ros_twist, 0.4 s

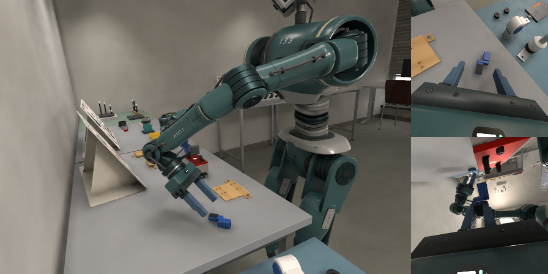R 456 -115 144, -17 97 -17, -98 -18 -1, 17. L 448 207 50, -56 42 -71, 60 80 0, 66. Base. Camera 584 782 421, -23 -93 -28, -96 26 -7

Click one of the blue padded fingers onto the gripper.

right_twist: {linear: {x: -0.048, y: 0.028, z: -0.004}, angular: {x: 0.00, y: 0.00, z: 0.00}}
right_gripper: {position: 0.000}
left_twist: {linear: {x: 0.000, y: 0.000, z: 0.000}, angular: {x: 0.00, y: 0.00, z: 0.00}}
left_gripper: {position: 0.066}
cmd_vel: {linear: {x: 0.000, y: 0.000}, angular: {z: 0.000}}
